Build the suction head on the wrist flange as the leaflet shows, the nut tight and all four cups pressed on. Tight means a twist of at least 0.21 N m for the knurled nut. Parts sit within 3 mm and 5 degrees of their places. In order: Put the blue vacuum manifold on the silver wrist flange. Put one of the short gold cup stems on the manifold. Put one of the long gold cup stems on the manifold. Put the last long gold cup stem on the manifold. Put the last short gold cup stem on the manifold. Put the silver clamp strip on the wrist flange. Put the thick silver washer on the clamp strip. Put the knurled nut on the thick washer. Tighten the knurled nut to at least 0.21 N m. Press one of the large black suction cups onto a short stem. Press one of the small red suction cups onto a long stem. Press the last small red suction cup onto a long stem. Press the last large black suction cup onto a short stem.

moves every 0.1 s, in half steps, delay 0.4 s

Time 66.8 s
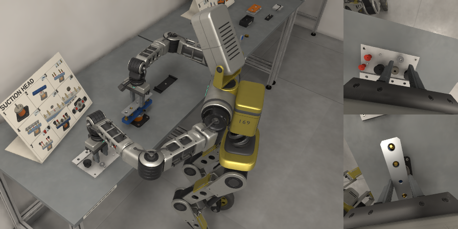C544 R475794571500600500417500555040e511748632 L443804496500600500443500418039e496750447

R502516501500506500500
R502514501
R502512501
hold
R502504501
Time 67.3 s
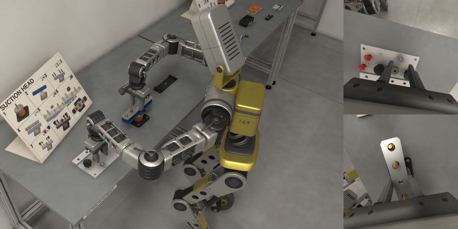C544 R475799570500600500417500555040e511751633 L443804496500600500443500418039e496750447

hold
hold
R502504501500502500514 L500512503
R502500504500502500512 L501526506
R506474509 L500538503
R513444520 L499542502502500501500
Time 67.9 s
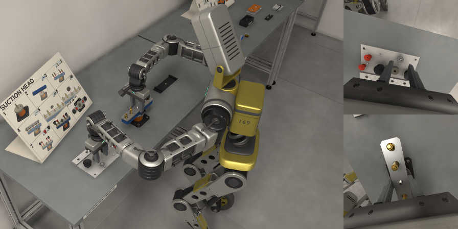C544 R475802570500600500418500557040e511752633 L443804496500600500443500418039e496750447

R528434546 L500536500
R544442572498500499503 L500526500
R549452588 L502518501e500498500
R547458594 L502510501500500500475
R547462592
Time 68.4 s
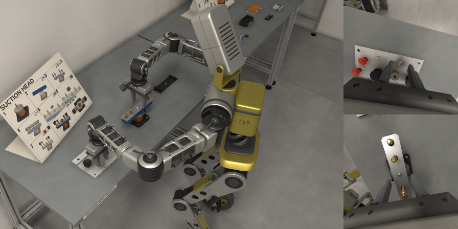C544 R477794574499600500418499558052e512749635 L443812497500600500443500418039e495753448

R551468590e575474570 L501504498
R551468590e580472564
R549466588501500498503
R546466589
R546466589501500498504e582496543
